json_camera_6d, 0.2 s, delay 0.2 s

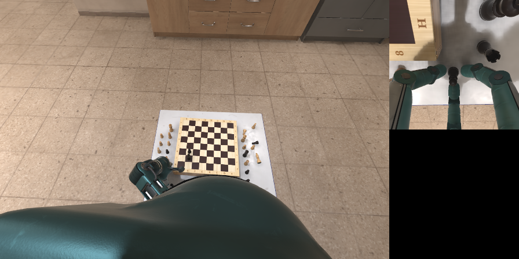R -144 222 851, 0 51 86, -56 71 -42, 25, tips 0 -22 152, 18 10 153, -17 10 152. Camera 1264, 0 -52 -86
{"arm": {"position": [-0.144, 0.222, 0.851], "rotation": [0.828, 0.480, -0.290, -0.561, 0.712, -0.422], "gripper": 0.025, "thumb": [0.000, -0.022, 0.152], "index": [0.018, 0.010, 0.153], "middle": [-0.017, 0.010, 0.152]}}

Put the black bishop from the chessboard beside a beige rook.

{"arm": {"position": [-0.138, 0.200, 0.825], "rotation": [0.826, 0.483, -0.292, -0.564, 0.710, -0.421], "gripper": 0.026, "thumb": [0.000, -0.022, 0.153], "index": [0.018, 0.011, 0.153], "middle": [-0.018, 0.010, 0.152]}}
